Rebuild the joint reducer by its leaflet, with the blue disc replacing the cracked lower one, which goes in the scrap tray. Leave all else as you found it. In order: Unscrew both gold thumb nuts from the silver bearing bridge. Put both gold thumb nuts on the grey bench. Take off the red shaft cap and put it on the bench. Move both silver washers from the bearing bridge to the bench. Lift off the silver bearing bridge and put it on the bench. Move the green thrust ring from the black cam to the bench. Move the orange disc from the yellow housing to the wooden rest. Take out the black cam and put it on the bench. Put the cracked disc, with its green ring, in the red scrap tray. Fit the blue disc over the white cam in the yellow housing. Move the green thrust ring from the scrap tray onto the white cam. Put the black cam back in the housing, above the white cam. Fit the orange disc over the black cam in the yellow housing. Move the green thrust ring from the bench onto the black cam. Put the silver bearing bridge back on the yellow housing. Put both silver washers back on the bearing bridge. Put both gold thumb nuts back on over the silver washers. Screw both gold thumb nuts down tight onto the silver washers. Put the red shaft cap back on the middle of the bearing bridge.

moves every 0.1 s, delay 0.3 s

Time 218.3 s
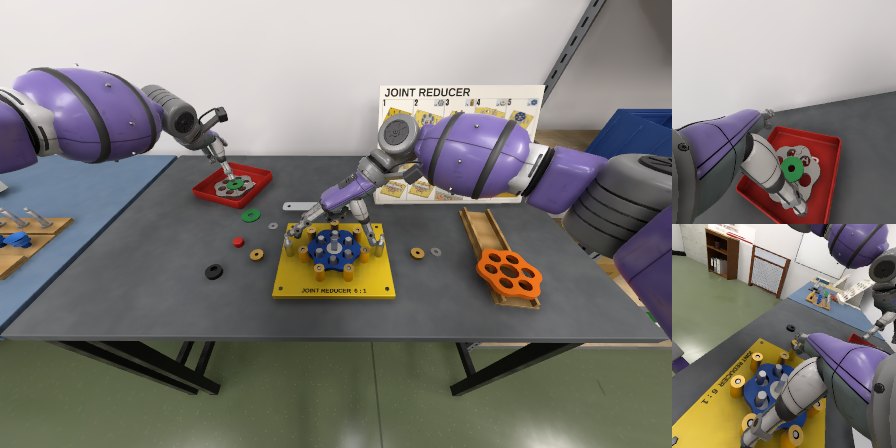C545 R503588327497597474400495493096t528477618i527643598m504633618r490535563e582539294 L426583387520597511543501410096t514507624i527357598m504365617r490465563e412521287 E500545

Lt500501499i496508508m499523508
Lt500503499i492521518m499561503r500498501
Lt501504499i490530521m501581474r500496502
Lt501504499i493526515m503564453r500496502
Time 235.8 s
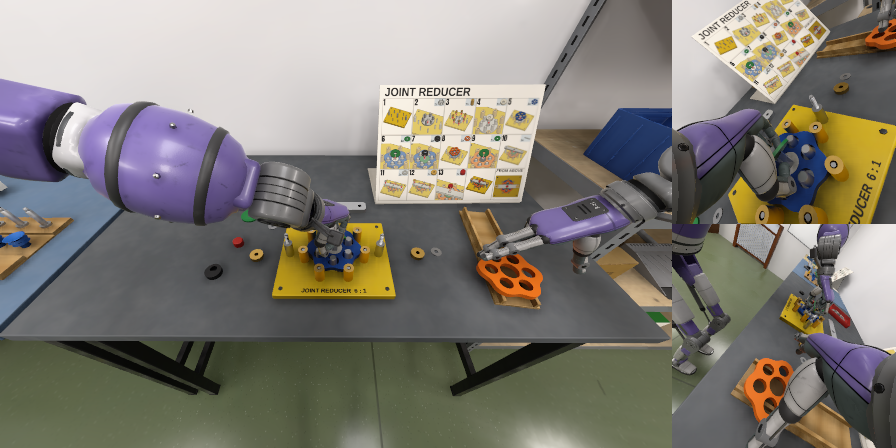C545 R593587311502600499400502509096t525475618i527643598m504633618r490535563e627533241 L500593326500600500451500413013t517471606i517430608m506455563r490458556e420514290 E500545

Li500497501m500499506r500501504
Lm500500505r500501502
Lt501500500i500501499m500500502
Lm500500501
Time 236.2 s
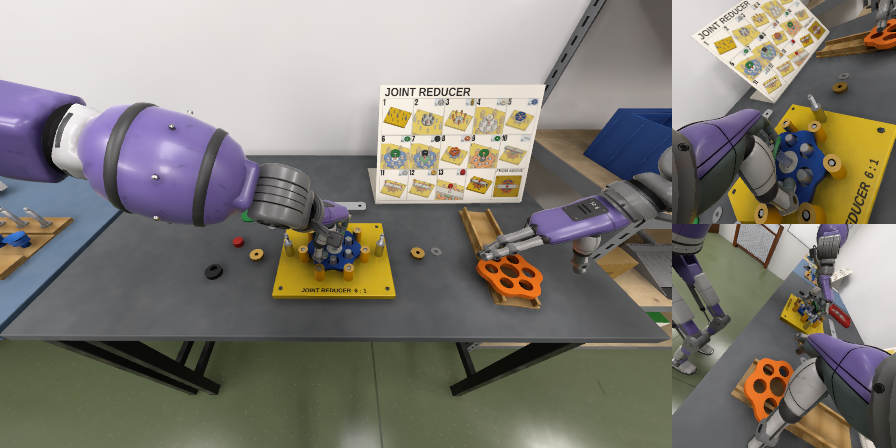C545 R593587311502600499400502509096t525475618i527643598m504633618r490535563e627533241 L500594326500600500451500413037t514488612i515417614m506456571r490459565e420514290 E500545

Lm500500501
hold
L500499500
L501497500
L501495500
L500492500
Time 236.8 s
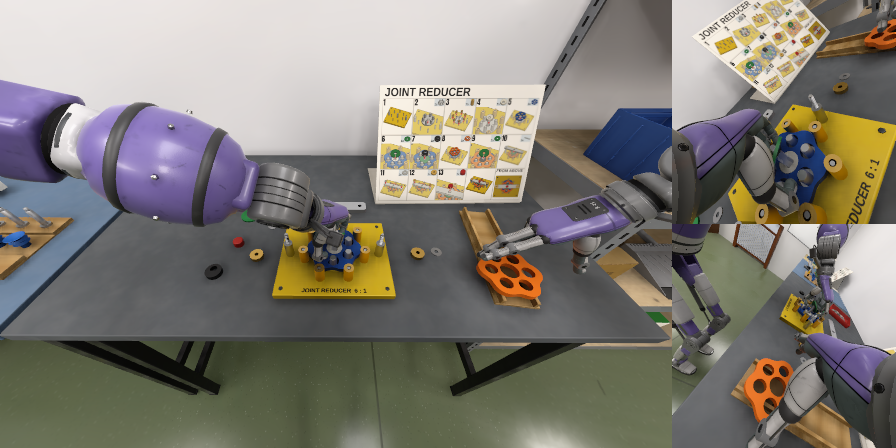C545 R593587311502600499400502509096t525475618i527643598m504633618r490535563e627533241 L500594326500600500451500413036t515488612i515418613m506457574r490460566e420514290 E500545

L500490500
L500487499
L500485499
L500483500
